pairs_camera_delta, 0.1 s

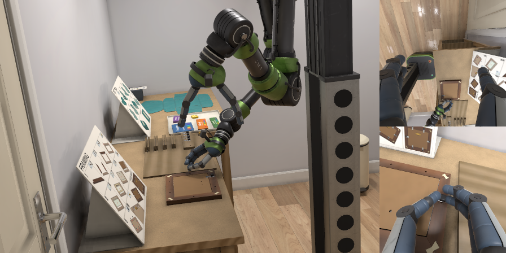R 2 146 1831, -79 61 7, -27 -45 85, 4, tips 0 -12 145, 12 8 146, -12 11 147. L 53 -17 1219, 9 96 26, -99 6 10, 126, tips 0 75 145, 12 -74 147, -12 -74 147. Base. Camera 1502, -11 -95 -28

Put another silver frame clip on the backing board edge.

R: position x=+0 y=+3 z=+1 grip=-4 thumb thumb_x=+0 thumb_y=+3 thumb_z=+0 index index_x=+0 index_y=+0 index_z=+0 middle middle_x=+0 middle_y=-5 middle_z=-1 | L: position x=+0 y=+0 z=+0 | base forward=+0 left=+0 turn_left=+0.0
